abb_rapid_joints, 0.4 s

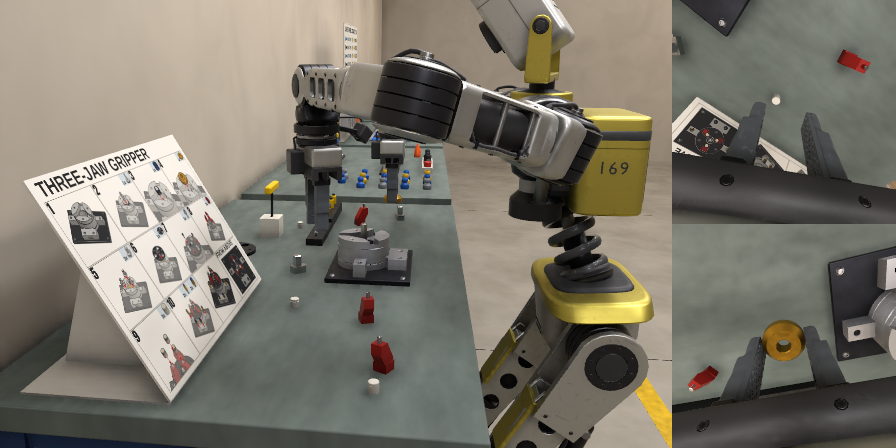R joints 98 56 -87 136 -80 93 -99, 298 -176 971, 0 0 -100, 0 100 0, 38. L joints 112 48 -101 112 -75 90 -92, 401 183 1005, 0 0 -100, -44 90 0, 36. Torso joints 378. Base. Camera 242 1135 1257, 13 -96 -26, -99 -13 0
T_ROB_R: MoveAbsJ [98.3,55.5,-87.4,135.8,-79.7,93.1,-99.2], vmax, fine, tool0;
T_ROB_R: g_MoveTo 37.7;
T_ROB_L: MoveAbsJ [111.9,47.9,-100.8,111.7,-74.6,89.8,-91.5], vmax, fine, tool0;
T_ROB_L: g_MoveTo 35.6;
Set_torso [378.5];
Set_base [0.0,0.0,0.0];

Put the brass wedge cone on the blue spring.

T_ROB_R: MoveAbsJ [100.0,39.6,-85.4,126.8,-77.1,94.0,-91.9], vmax, fine, tool0;
T_ROB_R: g_MoveTo 27.7;
T_ROB_L: MoveAbsJ [111.9,47.9,-100.8,111.8,-74.6,89.8,-91.5], vmax, fine, tool0;
